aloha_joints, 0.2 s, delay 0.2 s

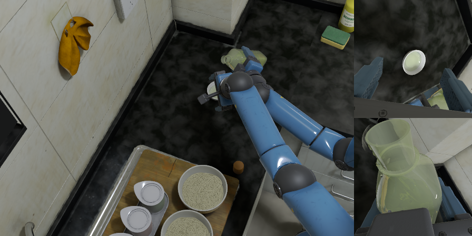R joints 17 11 89 -53 -46 0, 606 -515 124, 55 -77 -31, -31 -54 79, 66. L joints -46 56 41 -4 -65 -96, 620 -319 165, 42 -34 -84, 49 -70 52, 92. Torso joints 664. Camera 332 459 1358, 26 -46 -85, -91 -40 -7
[-0.800, 0.974, 0.713, -0.073, -1.126, -1.678, 0.98, 0.305, 0.184, 1.555, -0.923, -0.799, 0.000, 0.70, 0.664]

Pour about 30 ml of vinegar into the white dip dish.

[-0.801, 0.971, 0.720, -0.073, -1.129, -1.678, 0.98, 0.361, 0.179, 1.706, -0.601, -0.872, -0.078, 0.59, 0.664]
